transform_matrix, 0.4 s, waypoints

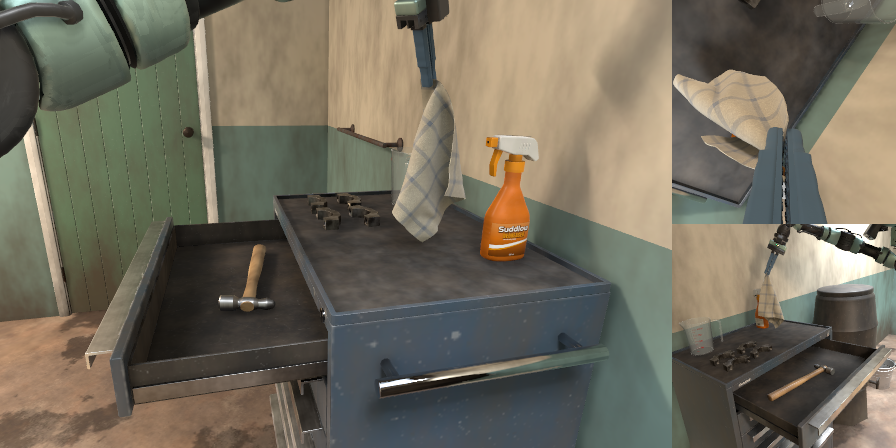R 551 430 425, 36 31 -88, 73 49 47, 2. Camera 205 -278 405, 24 92 -30, 97 -25 2
matrix: -0.582 0.731 0.357 0.551 0.812 0.494 0.312 0.430 0.052 0.472 -0.880 0.425; gripper: 0.002

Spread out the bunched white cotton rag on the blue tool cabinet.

matrix: -0.530 0.771 0.353 0.544 0.846 0.449 0.288 0.420 0.063 0.451 -0.890 0.424; gripper: 0.000
